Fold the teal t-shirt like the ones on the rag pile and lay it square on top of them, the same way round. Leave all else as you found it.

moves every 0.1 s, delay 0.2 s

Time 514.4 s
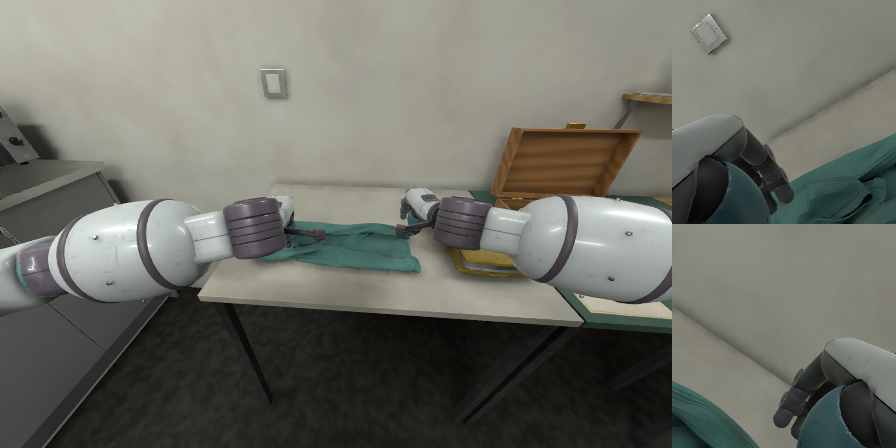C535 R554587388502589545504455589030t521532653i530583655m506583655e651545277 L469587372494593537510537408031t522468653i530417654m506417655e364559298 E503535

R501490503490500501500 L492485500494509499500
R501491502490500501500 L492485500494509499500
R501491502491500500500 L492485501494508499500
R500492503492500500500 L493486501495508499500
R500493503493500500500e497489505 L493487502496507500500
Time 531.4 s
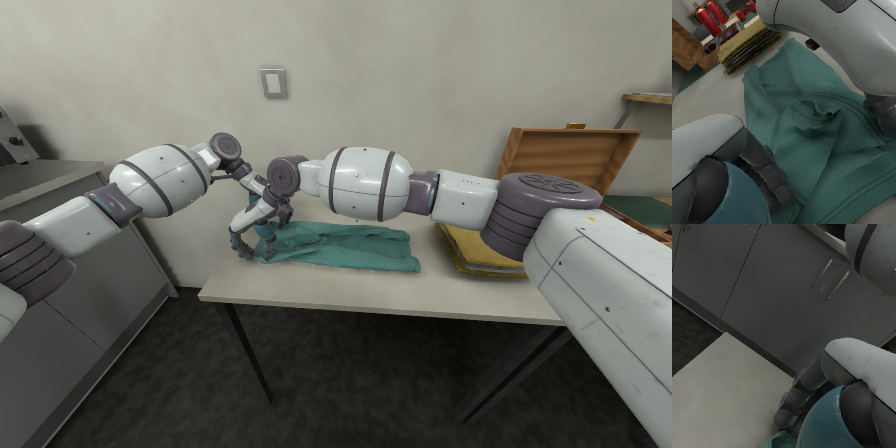C535 R447600369500600500400500504030t521533654i530583655m506584654e577543326 L450601405499600500400499509030t521467653i530417655m506417654e379556311 E503535

L500505501
R500504501 Li501499500m500499500
Rt501500499
Li501499501
Rt501500500 Lm499498501
hold
Ri500499500 Li500498501
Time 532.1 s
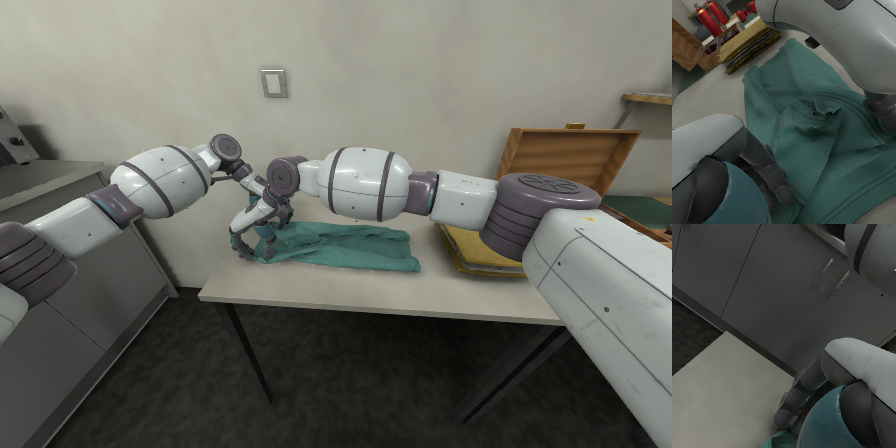C535 R447600369500600500400500504030t521533653i530583655m506584654e577543326 L450602405500600500400500509029t521467653i530418654m506418654e379557311 E503535

Rt501505499i500496499m500498499 Lm500498501
Rt501508498i500494498m500497499 Li500501500m500500501
Rt502517496i500489497m500494498 Lt500497501i500505500m500504501
R500504500t503525492i500484495m500491497 Li500506500m500505500
Rt503524492i500485496m500491498 Lt500496500i500506500m500505500
R499503501i500489496m500493498 Lt500495500i500506500m500506500
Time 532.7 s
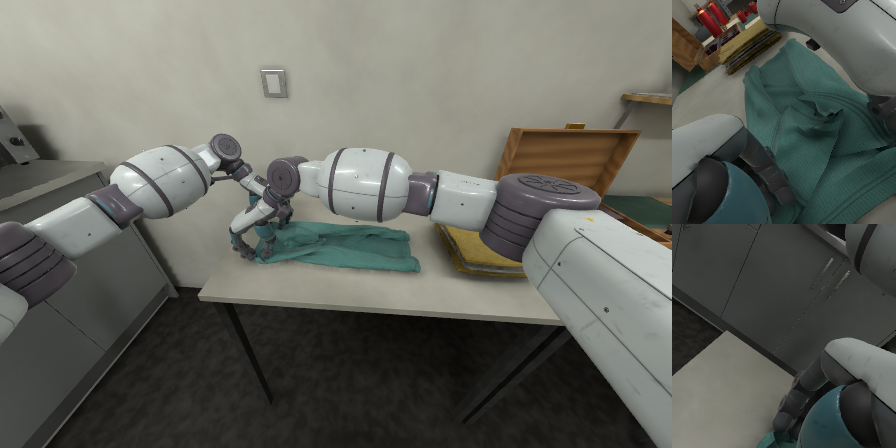C535 R447601369500600500400500504013t522543651i530574652m506579653e577544326 L451601405500600500400500509026t522466653i530420655m505419655e379557311 E503535

R499503501t502514495i499489496m500495499 L498504500t500495500i500506500
Rt502515494i499487495m500495499 Li500506500m500505500
R500504501i499486496 Lt500495500i500506500m500505500
Rt502516494i500485495m500496500 L499505501t500495500i500507500m500505500
Rt502517494i500484495 Lt500495500i500507500m500505500
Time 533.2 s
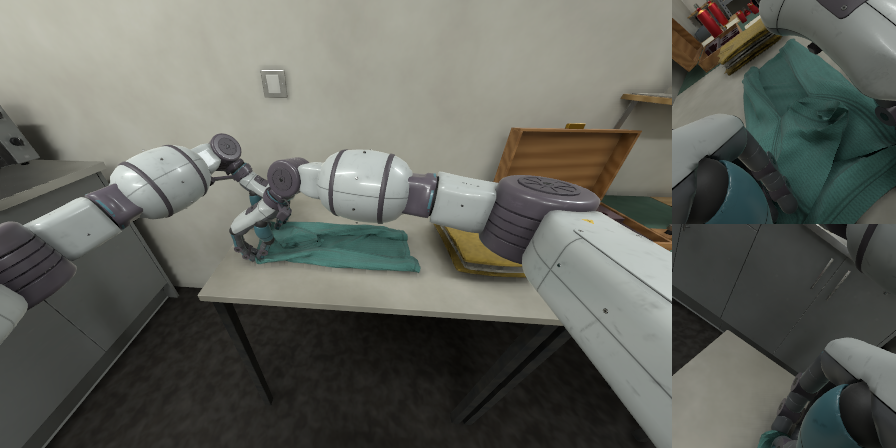C535 R447601369500600500400500504000t522552648i530571652m506570651e577544326 L450601405500600500400500509012t522460654i530428655m505427654e378557311 E503535

Rt502518493i499484494m500496499 Lt500495500i500507499m500505500
Rt502518493i499483494 Lt499494500i500507499m500505500
R500505501t502519493i499482494m500495499 Lt499494500m500505500
Rt503519492i499482493 Lt500493499m500505500
R500505501t502520492i499482493m501495499 L499505501t500492499m500505500
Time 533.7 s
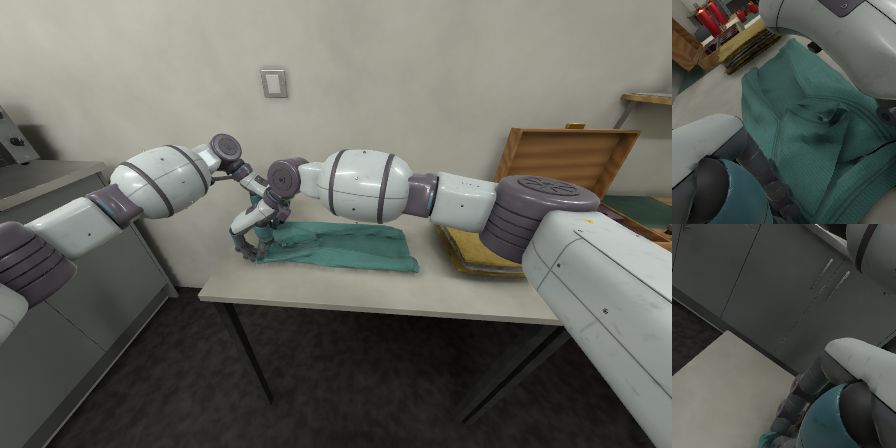C535 R447601369500600500400500505000t522552649i530571653m506568651e577544326 L451601405500600500400500509000t522454654i530436655m505434655e379557311 E503535

Rt503521491i499481492m501495498 Lt501487496i500507497m501503498
Rt503521491 Lt503476491i499515494m501506496
R500505501m500495498 Lt505465484i498523489m501510494
L499505501
R500504501 Lm501508496
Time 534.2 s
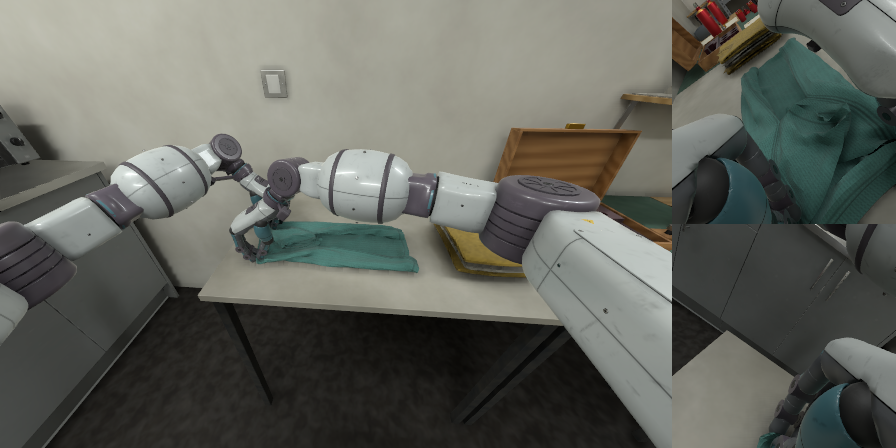C535 R447601369500600500400500505000t523553650i531570654m506567652e577544326 L450602405500600501400500509000t520448653i530438655m506439653e379557311 E503535

hold
Ri498480492
R500505501 L499505500i497522490
Rt502522491m501495498
hold
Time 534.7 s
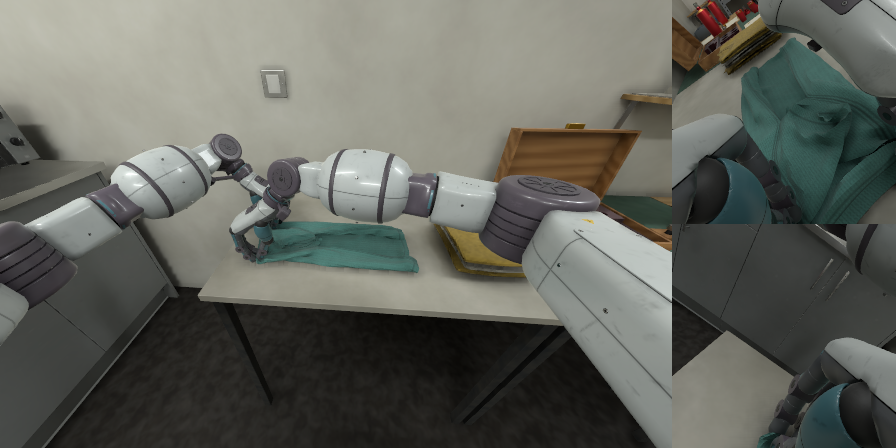C535 R447601369500600500400500504000t523552650i531570654m506566652e577544326 L450602405500600500400500508000t520447653i531439655m507440653e379557311 E503535

hold
Rm500494497
R500504501 L499505501
Rt502523490i497479491
R500505501
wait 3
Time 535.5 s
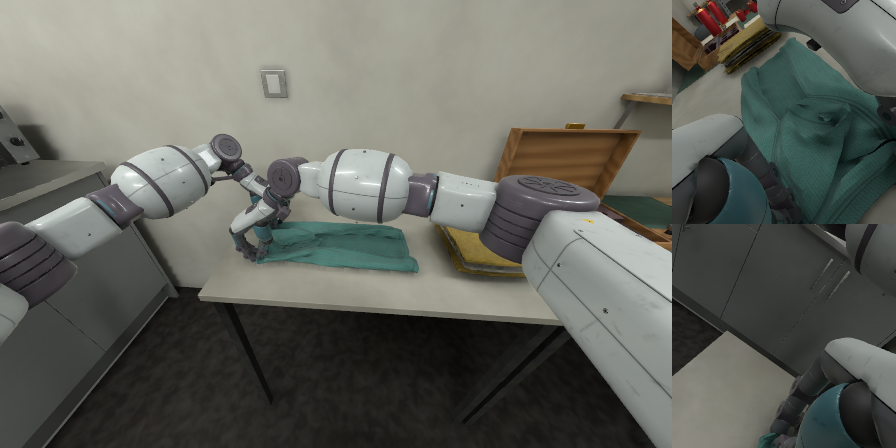C535 R447601369500600500400500504000t522553650i530570654m506566652e577544326 L450602405500600500400500509000t520447653i531439654m507440653e379557311 E503535

hold
hold
R500504501
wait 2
R501501502 L500502500
R502498502 L500499500499499500500
R502494502 L501495501
R502491501 L502491500
R503489500 L503489500500499500500
R503489500 L502489499
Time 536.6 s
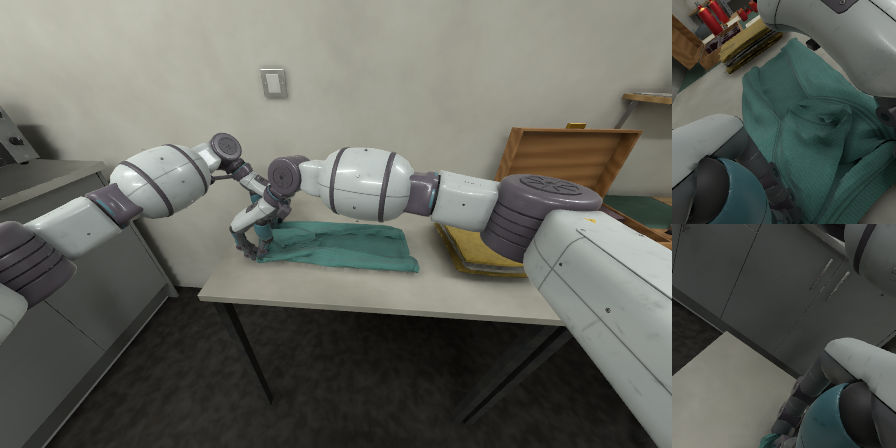C535 R448600369500600500400500504000t521553651i528570654m506566652e578544325 L451601404500600500400500508000t520447653i531439654m507440653e379556311 E503535

R502490501 L502490500i497521490
R502492501 L501492500
L501496500500499499500
R501498500 Lt502501500i499499500m499496501
L500500500500500500500i499497500
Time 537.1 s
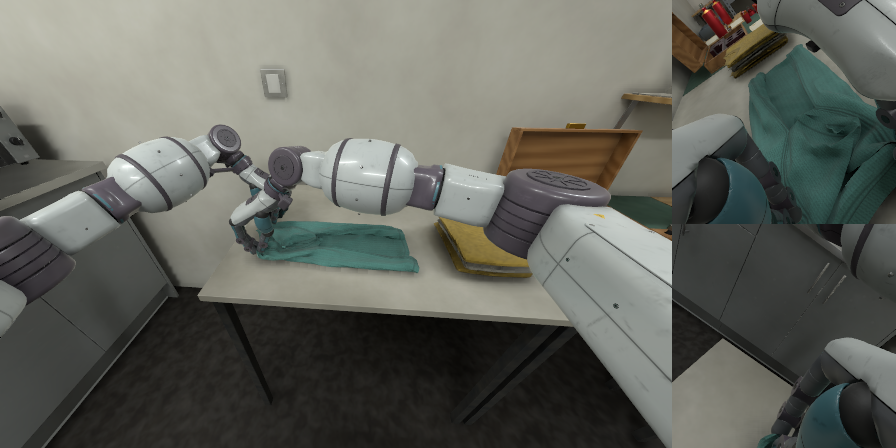C535 R449595369500600500400500504000t521553651i528570654m506566652e579541325 L452596404500600500400500507000t520447653i531439654m507440653e379555311 E503535

hold
Lt502494498i500503498m500499500
Lt502490496i500506497m500502499
Lt502494498i500504499m500501500
Lt501498499i500501499
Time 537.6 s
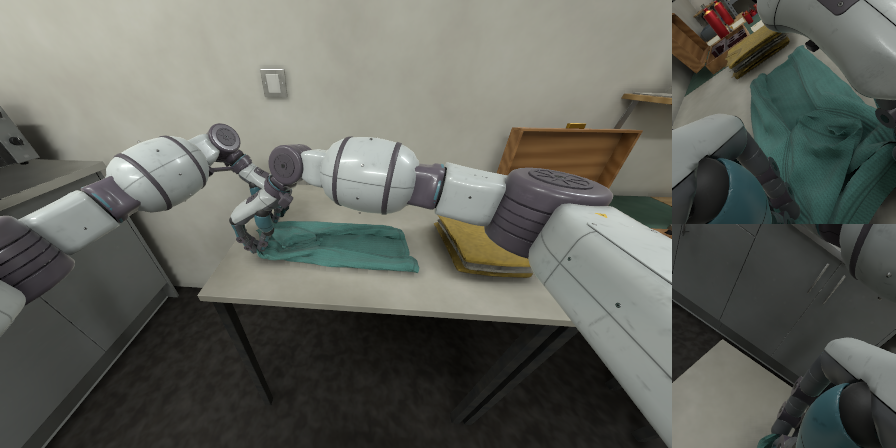C535 R449594369500600500400500505000t521553651i528570654m506566652e579541325 L452595404500600500400500506000t520448653i530436655m506437654e379555311 E503535

Lt501499500i500501500m500500501
Lt501503500i500497500m500496500
Lt501513501i501486502m500491501
Lt501520501i501482501m500486501
Lt501519500i500482500m500483500
Lt500511500i499490499m500487500
Li499496499
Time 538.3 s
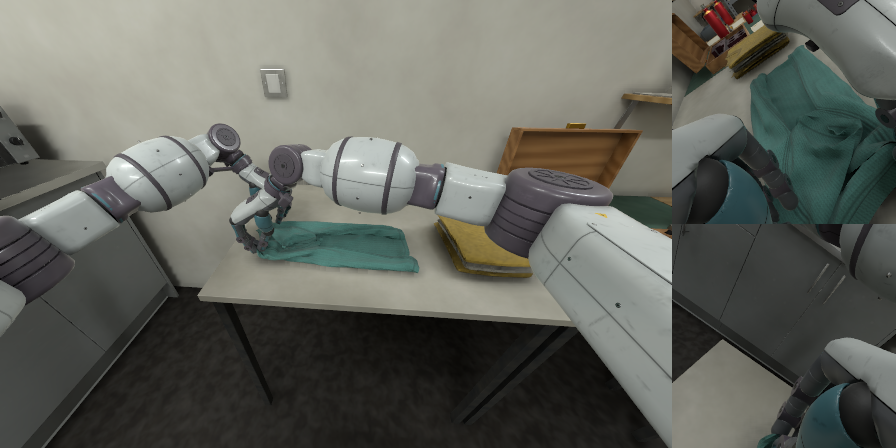C535 R449594369500600500400500504000t521553651i528570654m506566652e579541325 L452595404500600500400500506018t520462653i532421656m505426655e379555311 E503535

Lt500501500
hold
Lt501499500i499501500
hold
L499500500
L498500500
L497500500
L497500500
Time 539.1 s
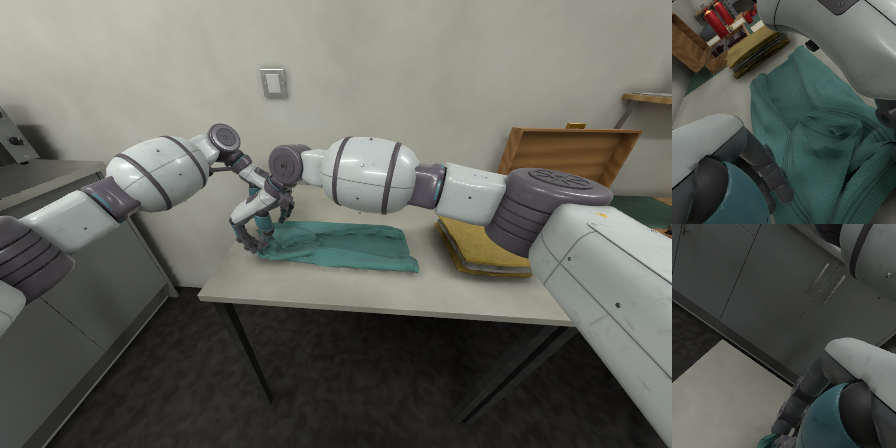C535 R449594369500600500400500504000t521553651i528570654m506566652e579541325 L452595404500600500400500506032t521468653i530416655m505416655e379555311 E503535

L497499500
L497499500
L497499501
L497500500
L498500500
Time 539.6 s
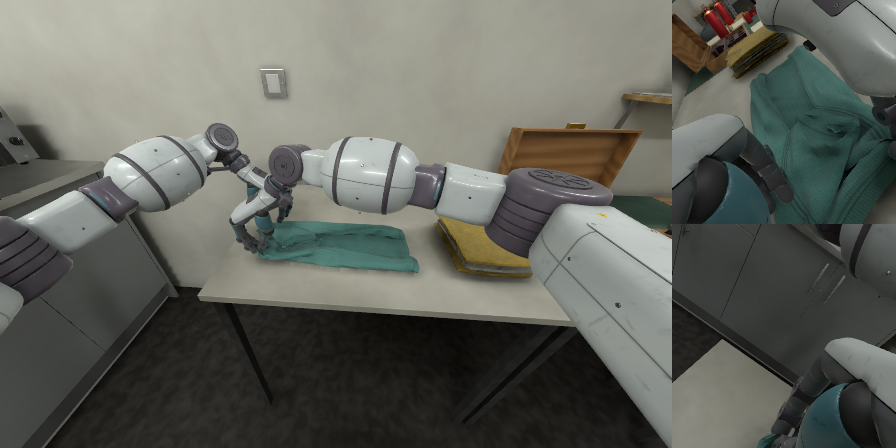C535 R449594369500600500400500504000t521553651i528570654m506566652e579541325 L450595404500600500400500506032t521468653i530416655m505416655e378555311 E503535

hold
hold
hold
L501503500501500499500
L501507500501500497500
L501510500500500496500
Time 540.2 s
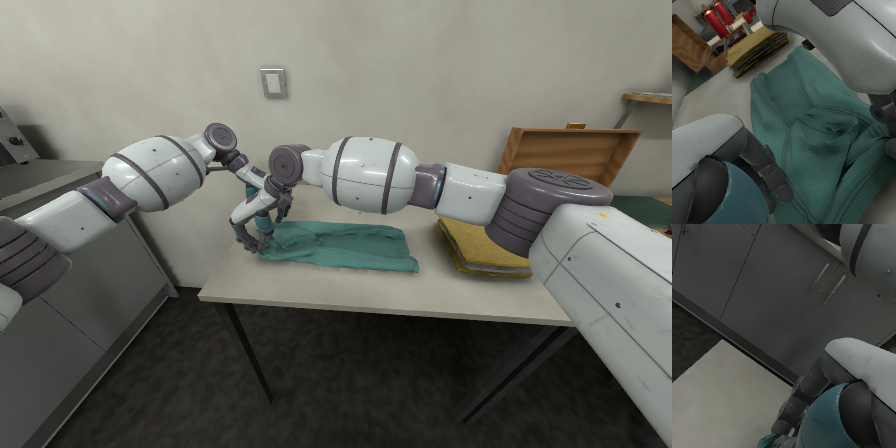C535 R449594369500600500400500504000t521553651i528570654m506566652e579541325 L450595405500600500400500506032t521468653i530416655m505416655e378555311 E503535

L501510501500500495500
L502509501500500495500e499505498
L501509500500500496500
L501506500
hold
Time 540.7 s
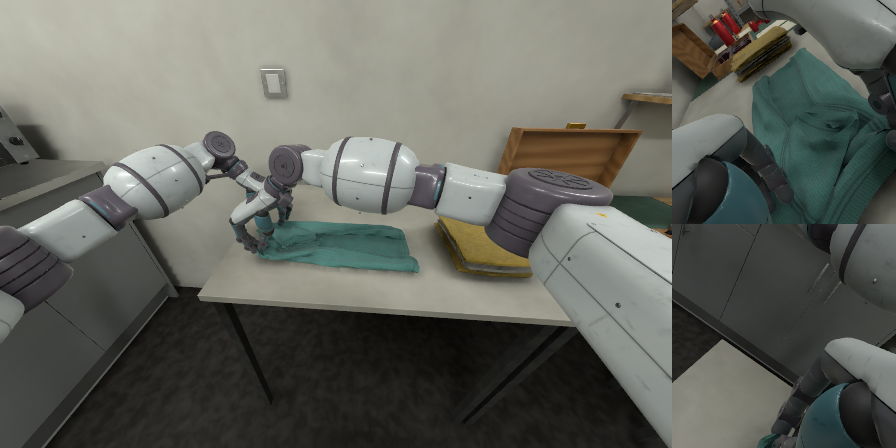C535 R449594369500600500400500504000t521553651i528570654m506566652e579541325 L451599405507600500400507506032t521468653i530416655m505416655e377558309 E503535

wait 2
L500500500
L500502500
L500504500
L500505500
L501505500
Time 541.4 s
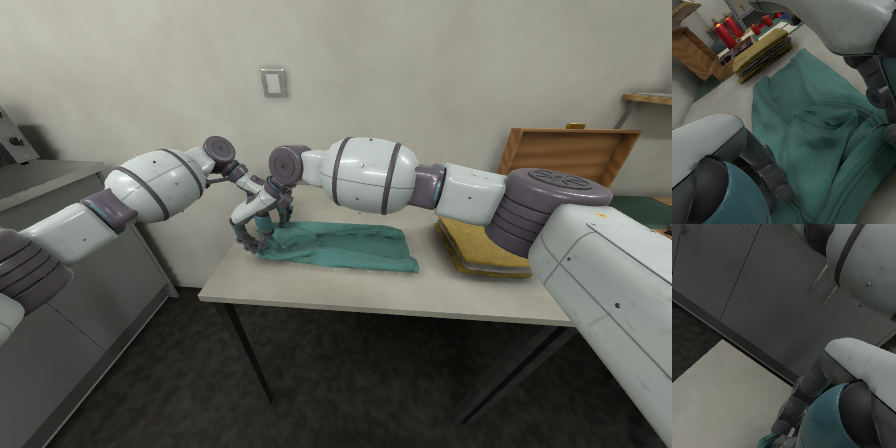C535 R449594369500600500400500504000t521553651i528570654m506566652e579541325 L451601405508600500401508506032t521468653i530416655m505416655e377559309 E503535

L501506500
hold
L500505500
hold
Lm501500499
hold
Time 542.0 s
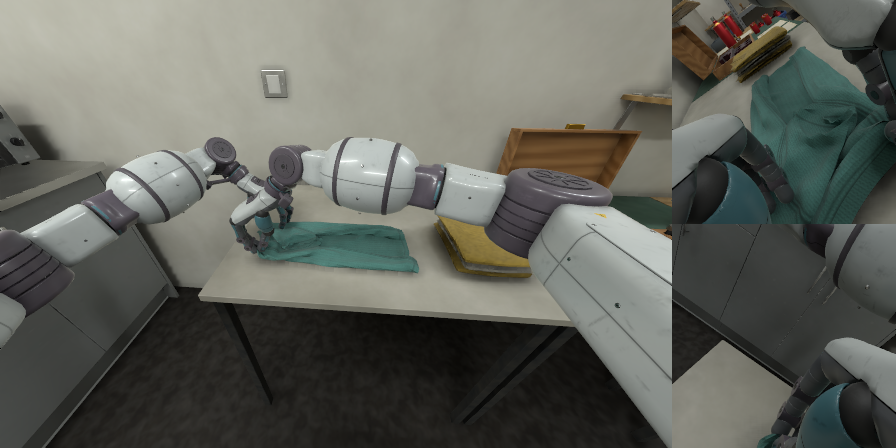C535 R449594369500600500400500504000t521553651i528570654m506566652e579541326 L451602405508600501401508506032t521468653i530416655m505416655e377559309 E503535

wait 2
Li500502500
Lt500496500i500505500m499503501
Li500505500
Lt500496500i500506500m500504500
Lt500496500i500506500m500505500
L500505500i500506500m500505500
Lt501497500i500506500m500505500
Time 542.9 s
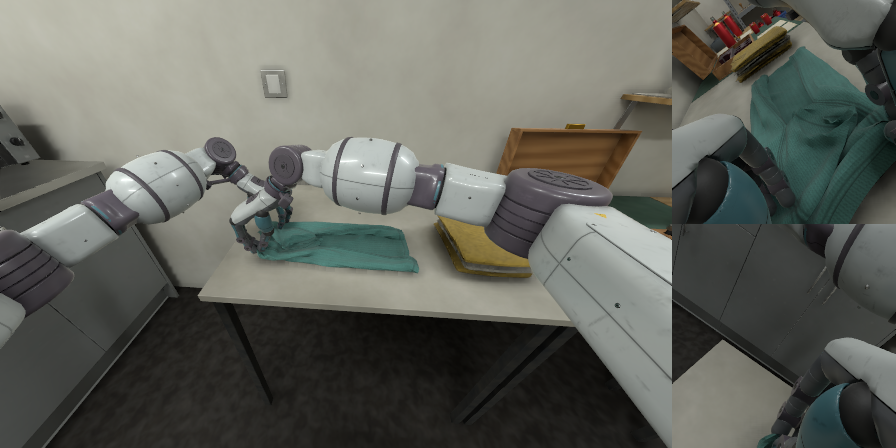C535 R449594369500600500400500504000t521553651i528570654m506566652e579541326 L451602405508600501401508506024t521464653i530422655m506419654e377559309 E503535

Lt501497501i500507500m500505500
L500506500t501496501i500507500m500505500
Lt501496500i500508499m500505500
L500506500t500493500i500509499m500506500
Lt501493500i500509499m500506500
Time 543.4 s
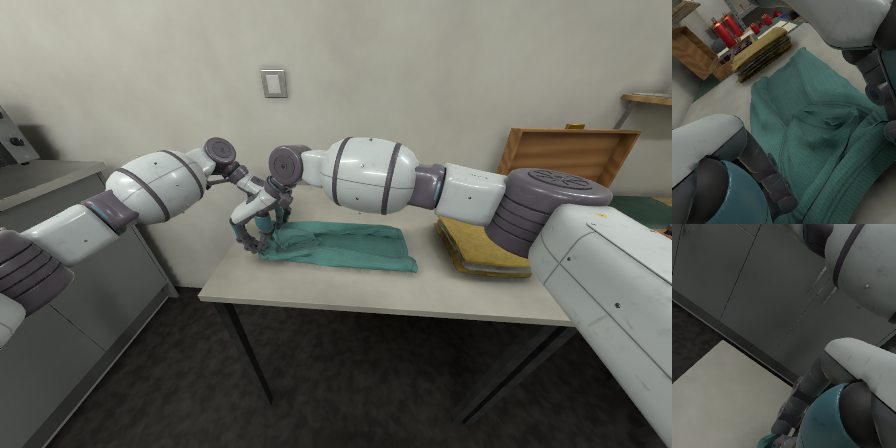C535 R449594369500600500400500504000t521553651i528570654m506566652e579541326 L451602405508600501401508506014t521461654i530428656m506425655e377560309 E503535

Lt501493500i500508499m500506500
Lt501499499i500502499m500507499
Li500501499m500507499
L499505500m500507499
L499505501t501490498i500506498m500502499
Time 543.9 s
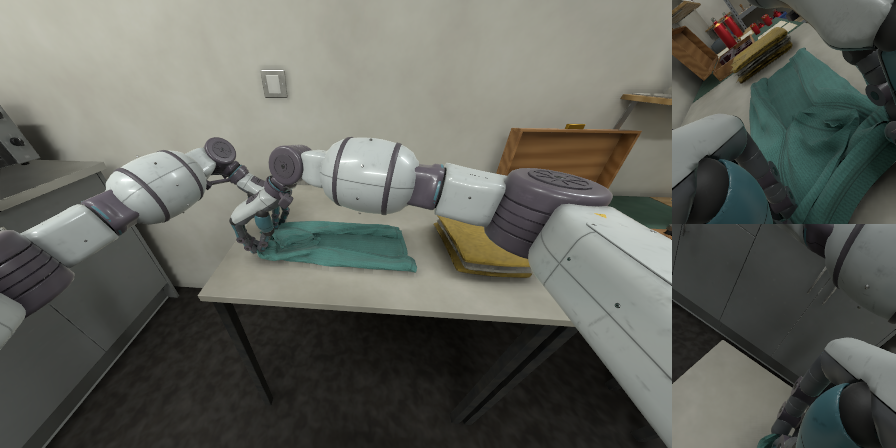C535 R449594369500600500400500504000t521553651i528570654m506566652e579541326 L451602405508600501401508506003t520458654i530436655m506433655e377560309 E503535

Lt503477494i499513495m501504497
L499506500t504466488i499519491m501507494
Lt505463486i498522490m501509495
hold
Lt505466486
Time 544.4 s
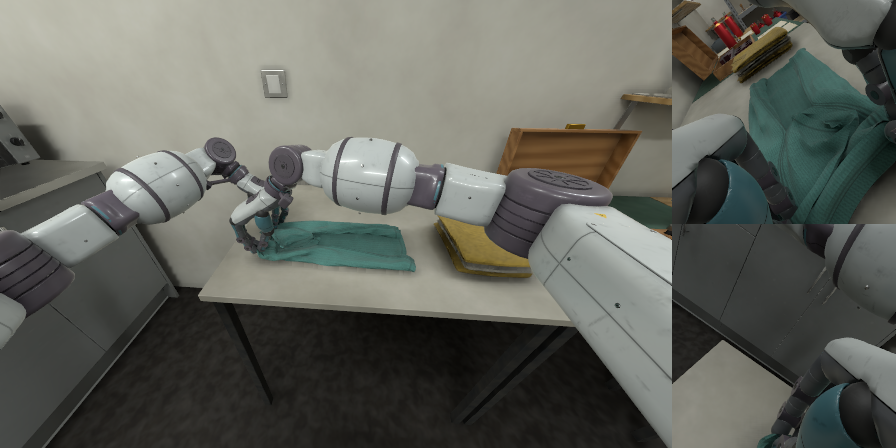C535 R449594369500600500400500504000t521553651i528570654m506566652e579541326 L451602405508600501401508506000t520457654i529437655m506438653e377560309 E503535

Lt505466486
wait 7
L500506500
hold
hold
hold
hold
hold
hold
L500505500
hold
hold
hold
hold
hold
R500499501 L502501500
R501498500500501500500 L503497500499501501500
R502496500 L505492500
R503495499 L505488500499500501500
R503494499 L506485499500500502500
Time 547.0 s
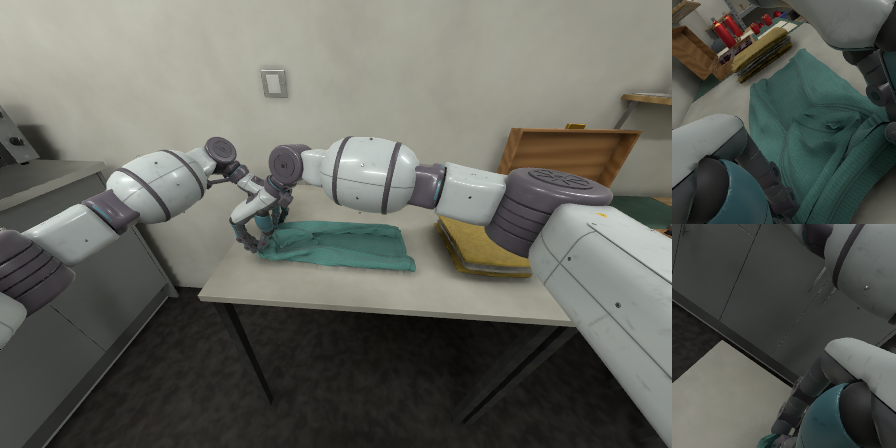C535 R449594369500600500400500505000t521553651i528570654m506566652e579541325 L452601405508600500401508507000t520456654i532438655m506438653e378559310 E503535

R503495499 L505486499500500502500
R502495499 L505488500499500502500
R502496499e502495500 L504490500
Re501495500 L503493500
hold
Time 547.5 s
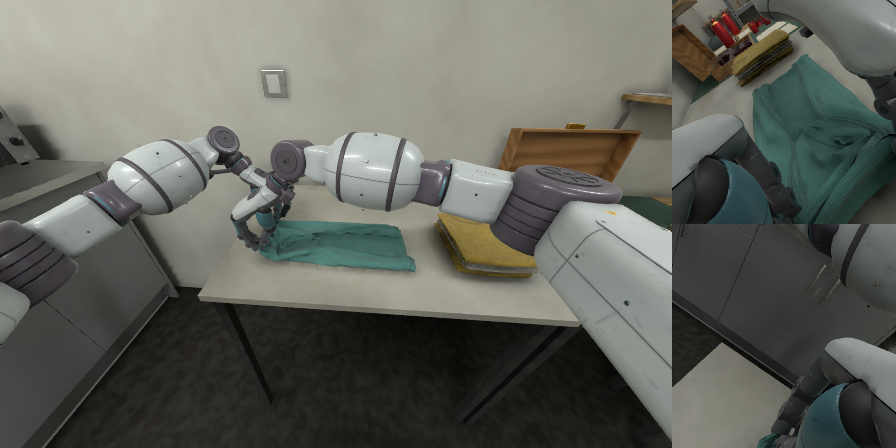C535 R451591369500600500400500505000t521553651i528570654m506566652e581540325 L454595405505600499400505507000t520456654i532439655m506438653e379556311 E503535

hold
hold
hold
R504495500 L504495500500500501500
R509489500500500501500 L509489500500500502500
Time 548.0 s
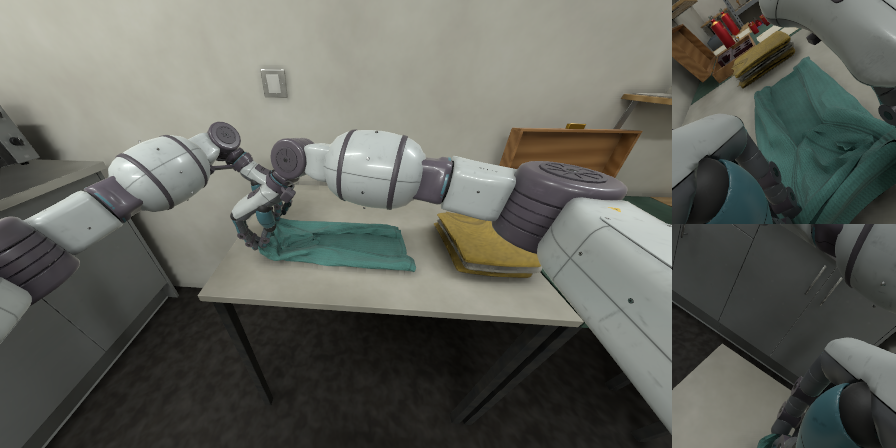C535 R451591369500600500400500505000t521553651i528570654m506566652e581539325 L455593404504600499400505507000t520456654i532439655m506438653e380555312 E503535

R512485500500500502500 L512484499501500502500
R513485499 L513484499501500502500
R513485499499500502500 L512484499500500503500e505488505
R513484499 L513484499500500503500e506487506
R515484500500500502500 L514484499
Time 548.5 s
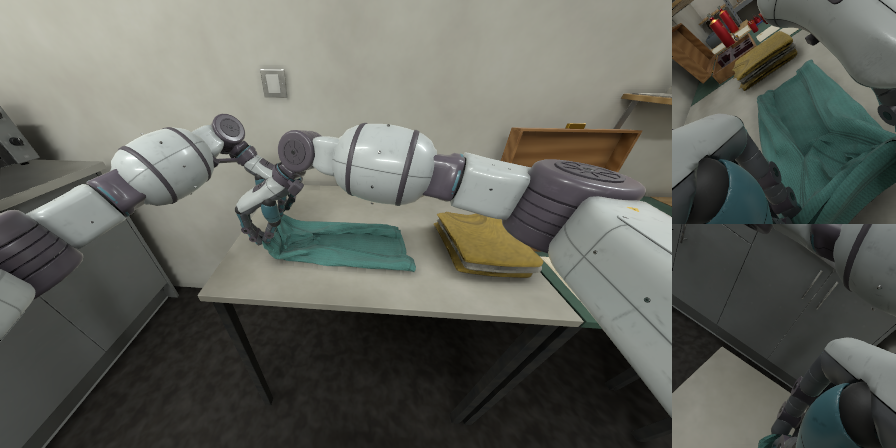C535 R455586369498600500400498505000t521553651i528570654m506566652e585538324 L458588404502600500400502507000t520456654i532439655m506438653e381553314 E503535

R514484499 L515484499500500502500
R516484499500499502500e515493495 L515484499500499503500
R516484499 L516483500501499503500
R517484499500500502500 L516483499501499503500
R516485498499500502500 L517484499500500503500
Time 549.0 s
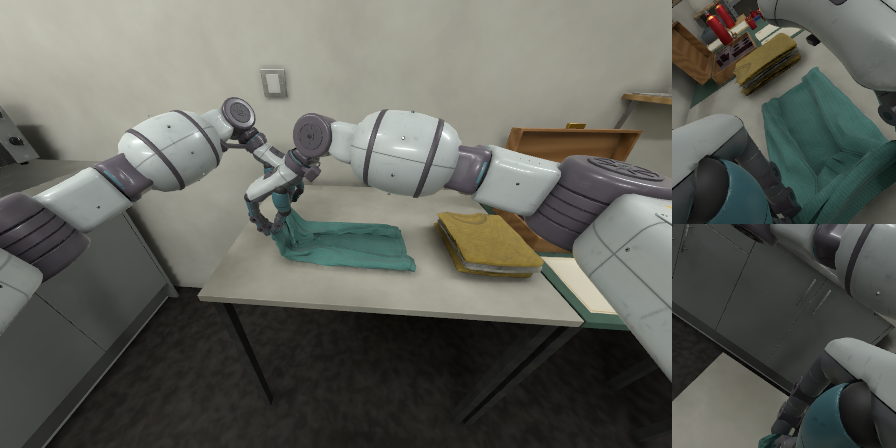C535 R462577368495600500400495505000t521553651i528570654m506566652e593535322 L465580404497600500400497506000t520456654i532439655m506438653e385547317 E503535

R517486498499500502500 L517484499500500503500
R518486499500500502500 L518486498500500503500
R519486499500500502500 L518486498501500503500
R519487498500500502500 L518486498501499503500e510487506
R519487498499500503500 L519487499501499503500e512486507
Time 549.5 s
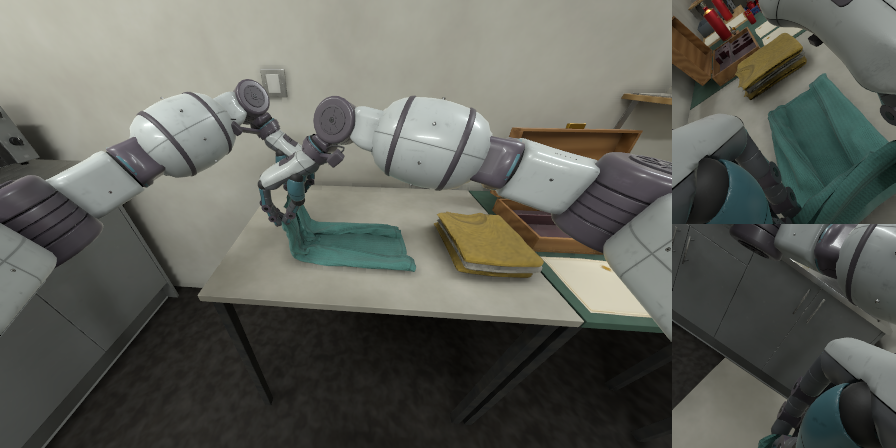C535 R470570367491600500400491505000t521553651i528570654m506566652e601534318 L474572403492600500400492505000t520456654i532439655m506438653e391543320 E503535

R520487498499501503500 L519488498500500504500
R521488498500501504500e521499489 L519488498500500504500
R521488498500501504500 L520488498500499504500
R521487498500502504500 L520488498500499504500
R520488498499502504500 L520489498500500504500t505465486
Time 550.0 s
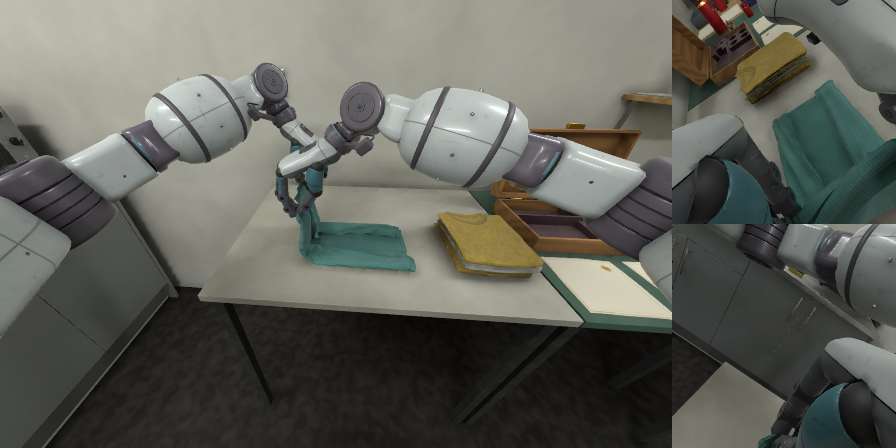C535 R480563366486599500401486506000t521553651i528570654m506566652e611534314 L483565402486599501401486505000t520456654i532439655m506438653e397537324 E503535

R521491498499501504500 L520491498501500504500
R521492498500501504500 L520492498501500504500m501508496
R521494498500501503500e520502486 L520494498500499504500e515489505
R521496498499502504500 L520496498500499503500
R521499498499502504500 L521499498501499504500m500508496
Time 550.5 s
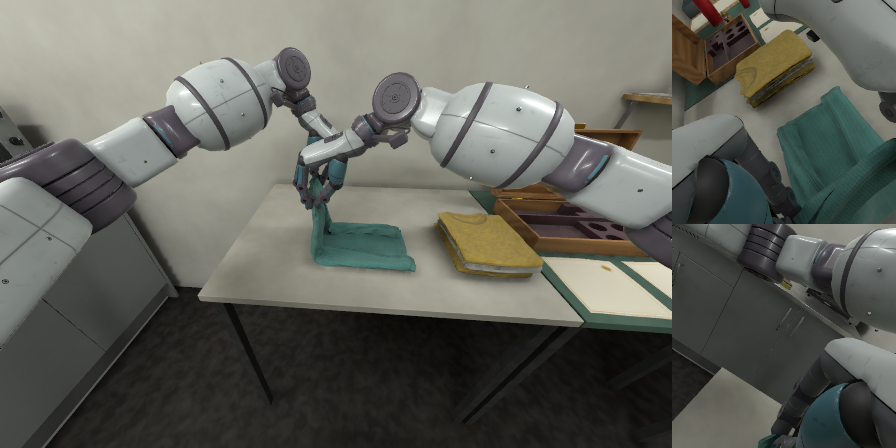C535 R491557365479598501403479508000t521553651i528570654m506566652e621536307 L493560401479598502402479504000t520455654i532439655m506438653e406532327 E503535

R522503498499502505500 L521503498501500505500
R521507497500501505500 L522506497500500505500
R521509497499501505500 L521509498500499505500
R521511498499502505500e519511482 L520511498501499505500
R520513498499502505500 L520512498501499505500
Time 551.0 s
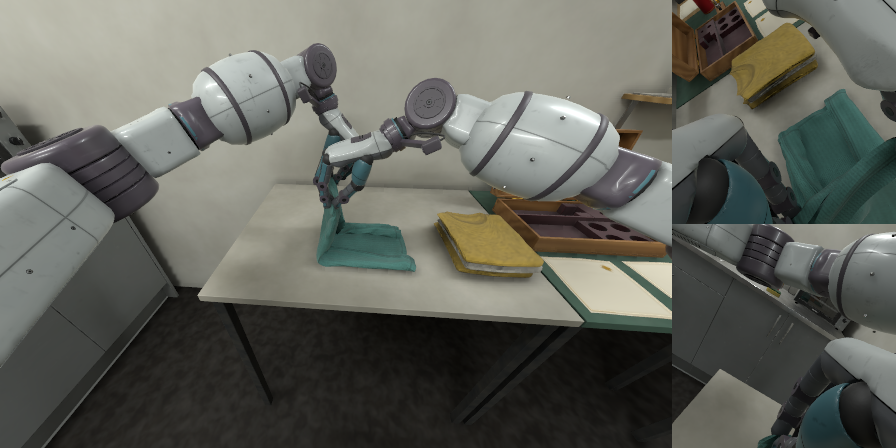C535 R501557364471596501405472511000t521553651i528570654m506566652e631540300 L503560400471596502404471502000t520455654i532439655m506438653e415528330 E503535

R520513497500502505500 L520512497501499504500
R519514497500502504500 L520513497501499504500
R519513498499502504500 L518513498501499504500e517498504
R517513498499501505500 L518513498500499505500e517497502
R518512498499501504500 L516511498501499504500
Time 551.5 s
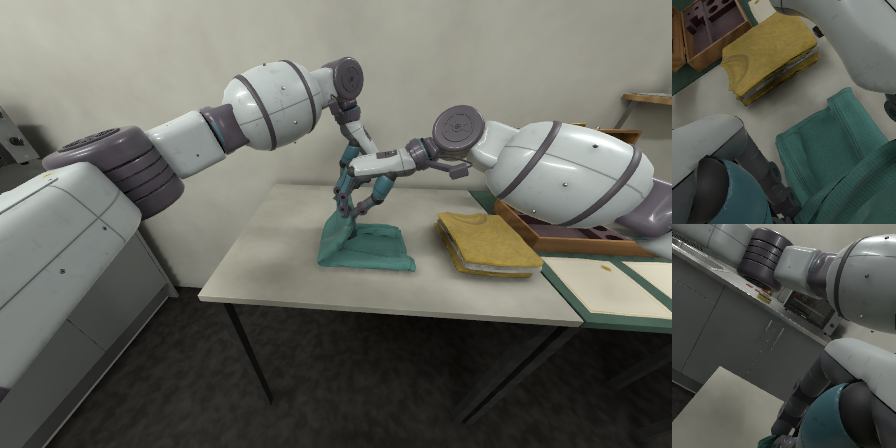C535 R511563363464593502408464515000t521553651i528570654m506566652e640547290 L512566399463593502407463500000t520455654i532439655m506438653e424529332 E503535

R517512498499502504500 L516511498501500503500
R516510499499502503500 L515510499501500503500
R514511498499501503500 L514510499500499503500
R514511498499501503500 L514510499500499503500
R514512498499502503500e509504487 L513511499501499503500
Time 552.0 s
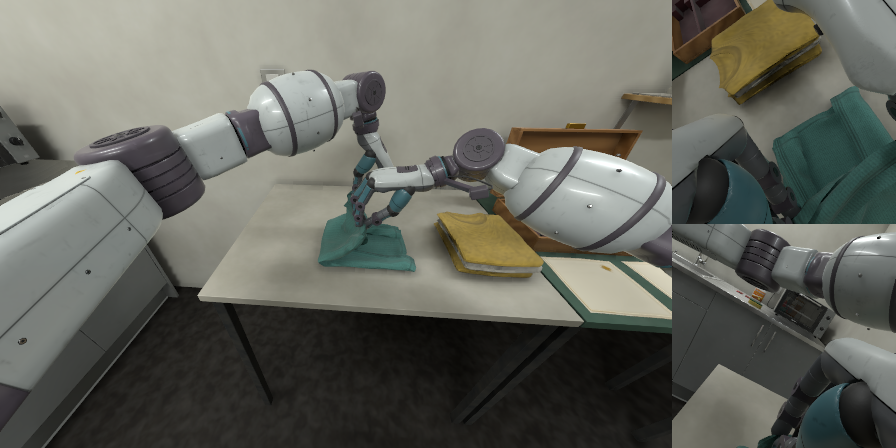C535 R520569362457590501411458518000t521553651i528570654m506566652e646554282 L521572398457590503410457499000t520455654i532439655m506439653e433528334 E503535

R513511499500502503500e509504487 L513510498501500503500
R513510499500502503500 L512509498501500502500
R512510498499501502500 L512509499501500502500
R512509499499501502500 L511510499500499502500
R510510499499501502500 L511510499500499503500
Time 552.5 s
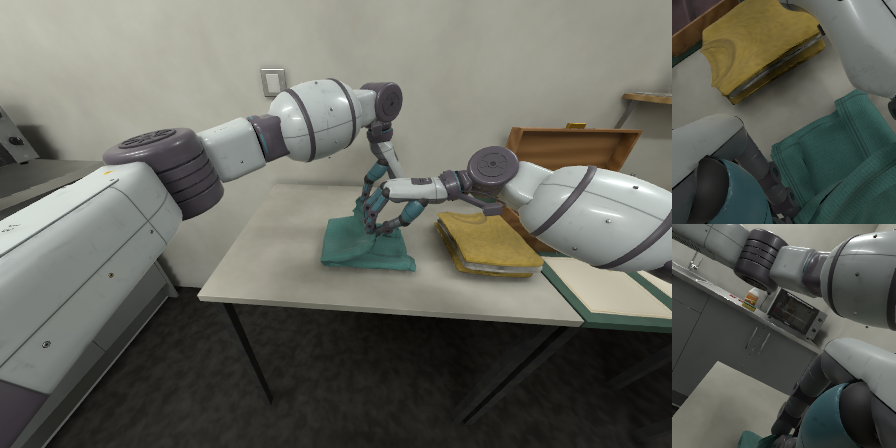C535 R526575361452588502414453521000t521553651i528570654m506566652e650557275 L527576397453588503412453497000t520455654i532439655m506439653e440529334 E503535

R510510499499501503500 L509509499
R510509499 L509508499501500502500
R510509500500502502500 L508508499501500502500e509498500
R508508499500502502500 L508508499501500502500
R507508499 L507507500500500502500
